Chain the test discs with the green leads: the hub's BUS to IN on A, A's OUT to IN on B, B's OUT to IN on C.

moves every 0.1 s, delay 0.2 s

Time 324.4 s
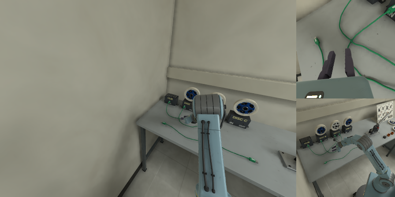C530 R569636410448555566578499562027e557554329

R459511497499482500500
R473511500499489500500
R482509501500494500500
R490507502
R495505502
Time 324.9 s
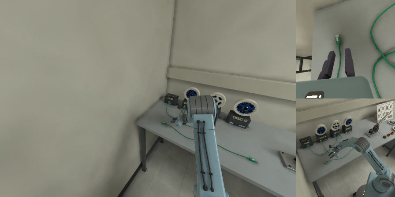C530 R550641408432555549558500581027e553557333

hold
hold
R500500500
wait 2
R495502502500499500500
R490505504
R484509506500498500500
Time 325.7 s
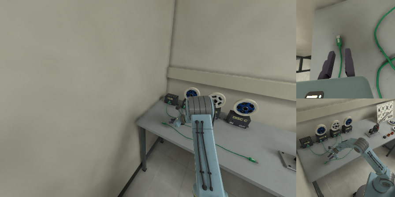C530 R548642409432555549558500582027e552558334

R479511508500498500500
R478511508500498500500
R481509507
R488509504
R493510502
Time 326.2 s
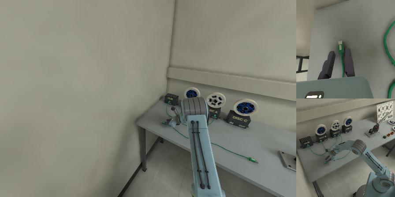C530 R539647412430555546555500584027e548562337

R498509500
R500507500500499500500
hold
hold
hold
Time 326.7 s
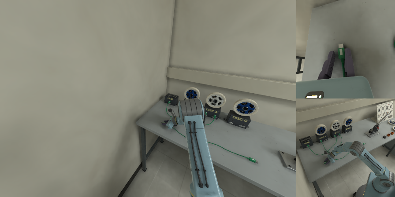C530 R536652413430555546554500584027e547565339

hold
R500500500500500500473
hold
hold
hold
hold
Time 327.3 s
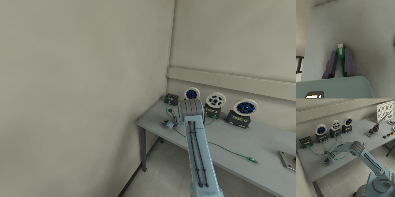C530 R536651413430555546554500584016e547565339

hold
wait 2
R500497500500501500500e496498500
R501493500
R505489501500504500500
R512486504500509500500
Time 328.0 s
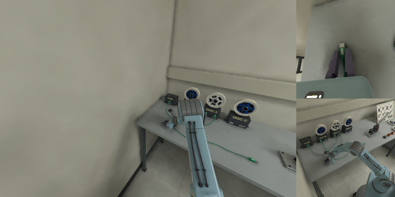C530 R536651413430555546555500584015e546564339

R520485509500515500500
R527486513500520500500
R533487515500524500500
R536487515500525500500
R537487515500526500500
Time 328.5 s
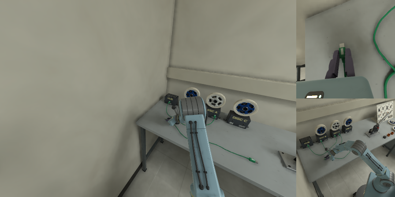C530 R546644418444555562574500567015e546559334

R538487516500527500500
R537489515500527500500
R537493514500526499500
R536498515500526499500
R538503515500527499500
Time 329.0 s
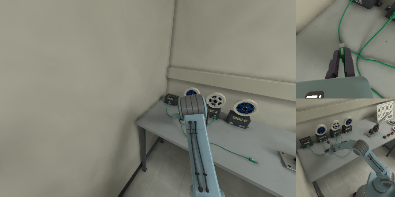C530 R566637426479555581597501524015e543556332

R538506515500527500500
R538508515500526500500
R537507514501526499500
R537506513501526499500
R534507514500522499500
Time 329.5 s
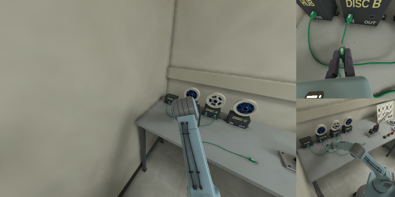C530 R587640433520555581597500475015e537565339

R531509515500518500500
R525508516500512500500
R518506516500507499500
R513505514
R508503511
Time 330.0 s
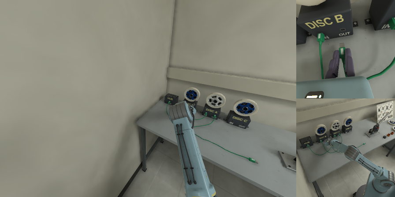C530 R604643441546555570583500445015e542577346

R504500506
R502500503
R501500502
R501500501
hold
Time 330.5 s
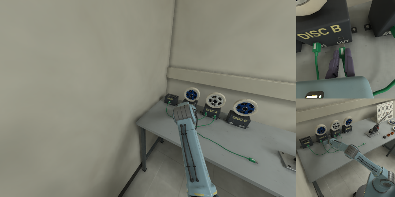C530 R607644445547554569583500444015e546579347

hold
R501499502
R502499503
R503498504
R502498505
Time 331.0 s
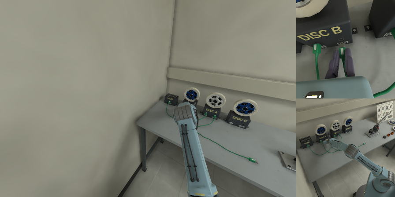C530 R608644446548554569583499444015e547579347

R503498505
R503499506
R504500506
R504500507
R505500508
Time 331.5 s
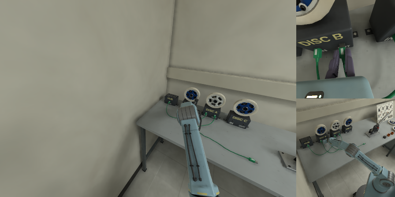C530 R609643449548555569583499444015e551581348

R505500509
R505500509
R505500507
R502500504501500500500
R500501501
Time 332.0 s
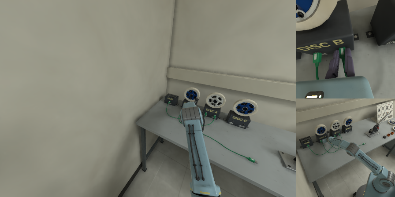C530 R611643451547555569583499444015e556582349

hold
hold
R500500500
hold
hold
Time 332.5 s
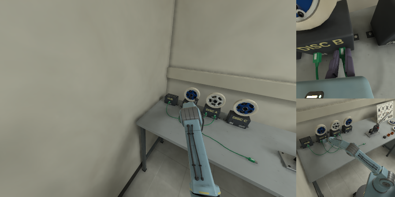C530 R610644451547554569583500444015e554582348

hold
R500500500500500500514
R500500500500500500512
hold
R500500500
hold
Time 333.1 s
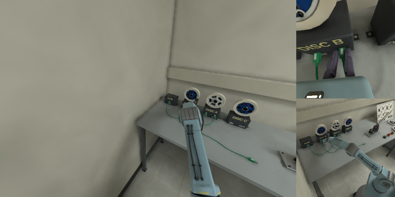C530 R610644451547554569583500444027e554582348

hold
R500498499
R499495497
R498488493
R495482492
R490482494
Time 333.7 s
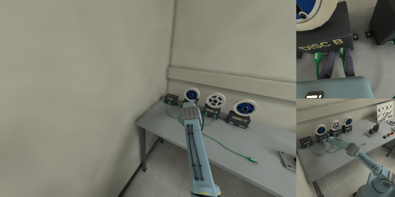C530 R610641449547554569583500444027e553579347

R484486499
R478492506
R476497512
R476503516
R478506516
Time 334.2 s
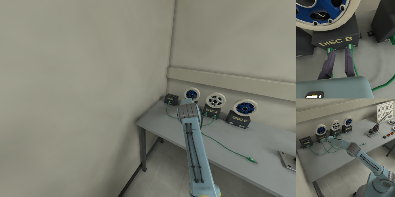C530 R601635450547554569583500444027e548575345

R487509515
R495512513
R503513509
R504512506
R504511504
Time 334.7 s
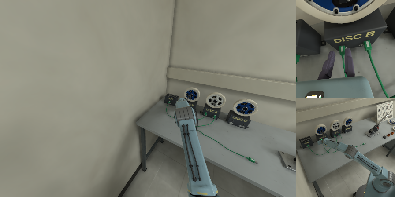C530 R595640458547554569583500444027e548584349

R501509503
R500507502
R500504502
R500502501
hold
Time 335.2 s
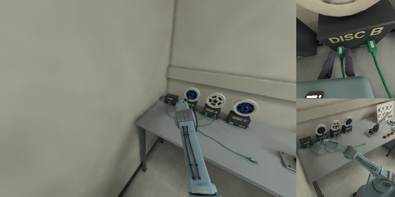C530 R596644459547554569583500444027e549588351

R500500500
hold
R500500500500500500491
R499500501
R497500502
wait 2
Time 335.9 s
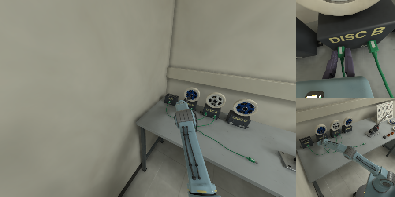C530 R596644460547554569583500444018e549589351

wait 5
R499500501
hold
hold
R499500501500500500482
hold
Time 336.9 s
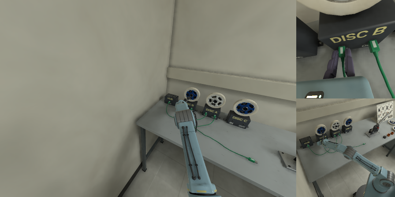C530 R595644460548554569582500443018e549589351

hold
hold
hold
hold
R500500501
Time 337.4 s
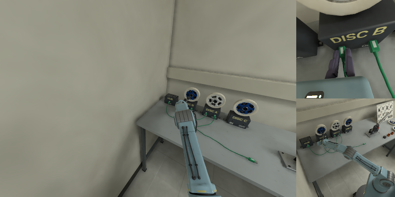C530 R595644460548554569582500443015e549589351

hold
R501500503
R502500504
R502500505500499500500
hold
R501500503
R500500501
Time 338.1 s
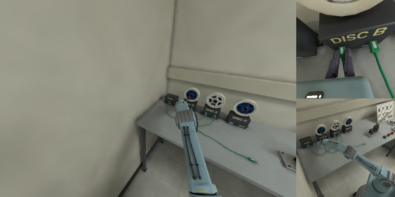C530 R596644461547555569583499443015e550589352

hold
hold
R500500501500500500514
R500499501500500500512
hold
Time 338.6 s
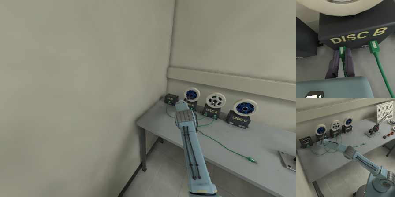C530 R596644460547555569583499444015e550589351

hold
hold
hold
R499498500
R499496498
R497490495
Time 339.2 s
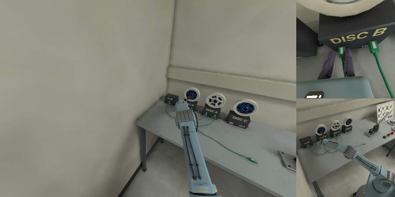C530 R596644460547555569583499444027e550589351

R496486491
R499484483500503500500
R504485475500508500500
R511487465500513500500
R518491455500518500500
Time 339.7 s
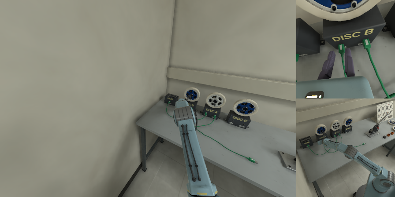C530 R595637453551555567580500440027e544579347

R523495445500522500500
R525498440500524500500
R527499437500525500500e473493491
R527499437500526500500
R526500437499526500500
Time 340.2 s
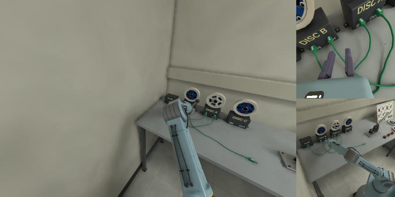C530 R607634423572555543551501414027e528571341

R525501438499526500500
R525501437499526499500
R525500438499525499500
R524502437500526500500
R522504437500526500500
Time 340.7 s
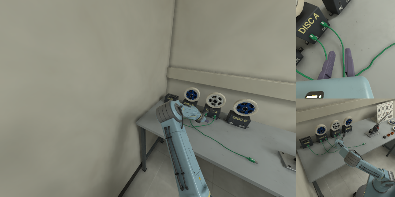C530 R620634390584554505506500400027e524568338

R523505438499526500500e509502504
R524505439499525500500e514504506
R524507438499525500500e519504506
R522508440500525500500e522505507
R519509449500520500500
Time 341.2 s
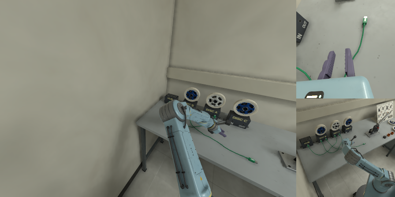C530 R632637356577555467460500408027e530569340

R516510458500516500500
R513510471499511500500
R509509484499506500500
R505506493
R503503497
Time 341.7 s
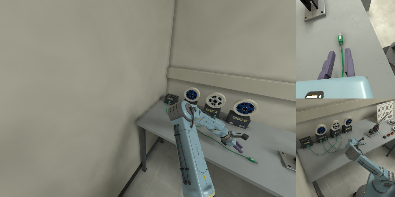C530 R640642336566554448438500422027e540572343

R502502499
hold
hold
hold
R505502498
R510505495
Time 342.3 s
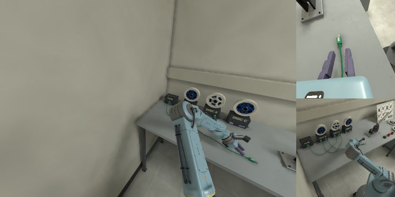C530 R641643335566554447438500422027e541572343

R516508493500499500500
R520510492
R522510491500499500500
R521510492
R514510495
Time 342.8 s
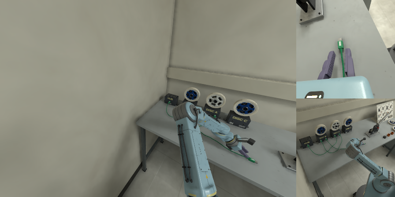C530 R648647332566554448438500421027e548576345

R507510497
R502509499
R501507499
hold
hold
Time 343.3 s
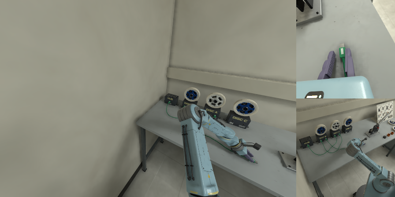C530 R654652330566554448439500421027e553579347

hold
R500500500500499500473
hold
hold
hold
hold
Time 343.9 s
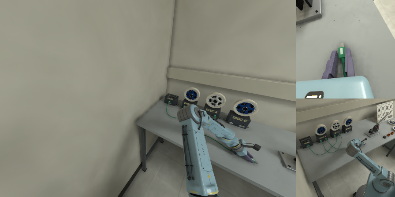C530 R654652330567554449439500420016e552580347

hold
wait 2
R500497501
R501494502500499500500
R503489506500495500500
R505486511500491500500
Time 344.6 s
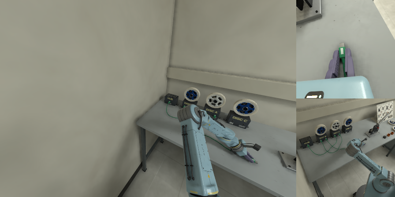C530 R654651330567554449439500420015e552579347

R507484519500486500500
R509484526500480500500
R510485531501476500500
R511486534500474500500
R511487536500473500500
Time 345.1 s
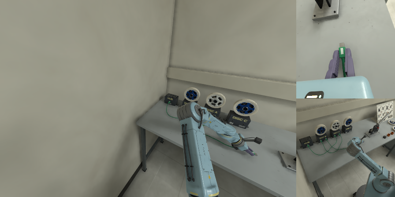C530 R658644340577554468462500408015e550572344

R510489535500473500500
R508492535501473500500
R507494536501473500500
R508498536500473500500e513501500
R509502536500473500500e519503500
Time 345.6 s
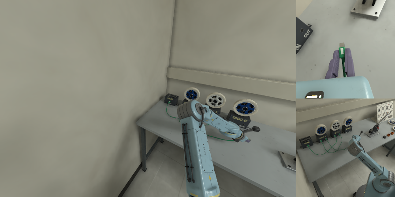C530 R663638359583555509511500401015e550570342

R509505535500473500500
R507506535500473500500
R507506533501473500500
R507506531501474500500
R508506531500477501500
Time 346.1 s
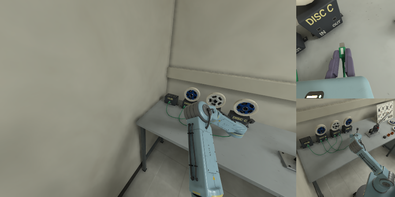C530 R667639378569555547557499418015e563573342

R510507530500481501500
R511506528500486500500
R512506525500492500500
R510504519501496500500
R508503512
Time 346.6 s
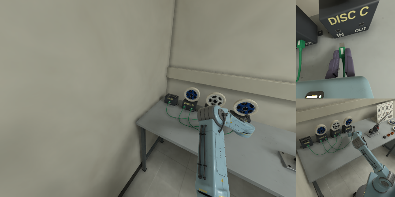C530 R672642394549555568582499442015e578578341

R505501507
hold
R500500501
R500500501
hold
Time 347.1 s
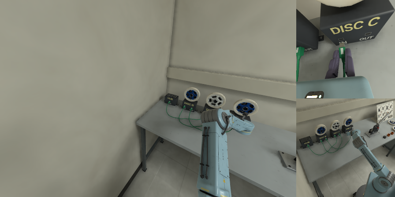C530 R675643399547554569583500444015e581581341

hold
hold
R501501501
R502501503
R503501505
R503501505
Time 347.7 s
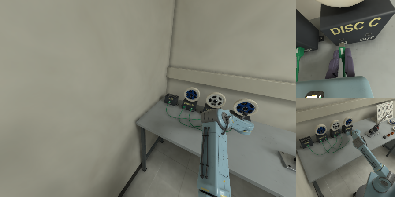C530 R676644400547554569583500444015e581582341

R503501506
R503500506
R504500506
R504500506
R505500507
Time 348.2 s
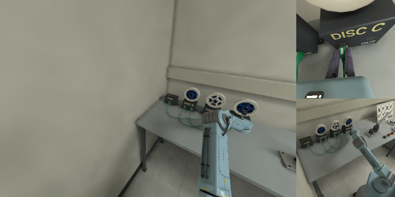C530 R678644403547554569583500444015e583584342

R505500508
R505501509
R504501507
R502500503
R500500501
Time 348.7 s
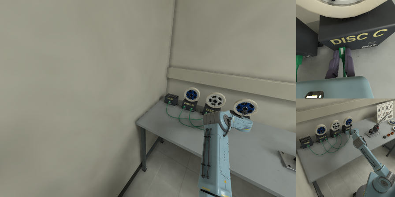C530 R679644405547555569583500444015e585585342

R500500500
hold
hold
R500500501500500500514
R500500501500500500512
hold
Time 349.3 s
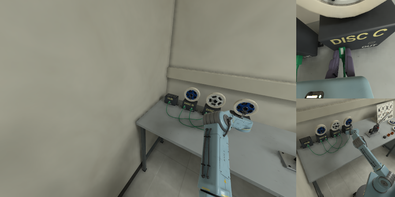C530 R679644404547554569583500444015e584585342

hold
hold
hold
R499499499500500500513
R499496498
R497489494
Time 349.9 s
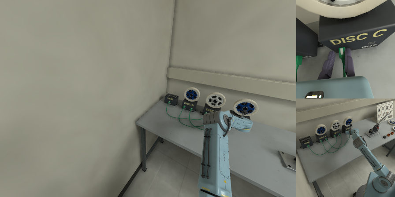C530 R679644404547555569583500444030e584585342

R495483490
R491478485
R487474481
R482469474
R479468468
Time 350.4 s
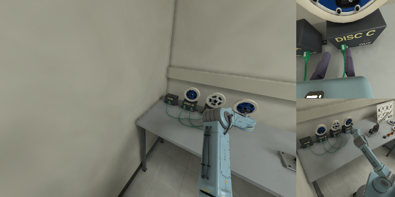C530 R675634398547554569583500444040e579575338

R480470467
R483476471
R486483479
R490490488
R495496495
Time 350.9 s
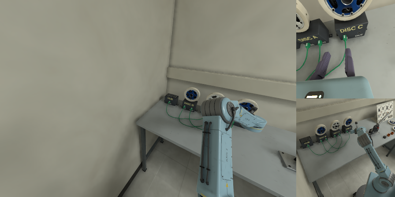C530 R665620383547554570583500444040e569557330

hold
hold
hold
hold
hold
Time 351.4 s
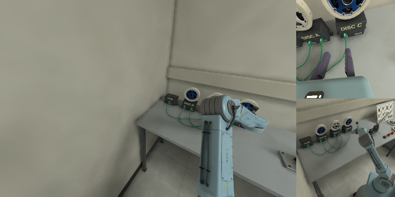C530 R663619381547554569583500444040e568555328

hold
hold
hold
hold
hold
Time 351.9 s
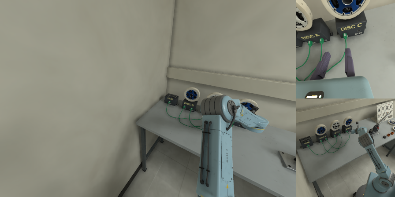C530 R663619381547554569583500444040e568555328

done
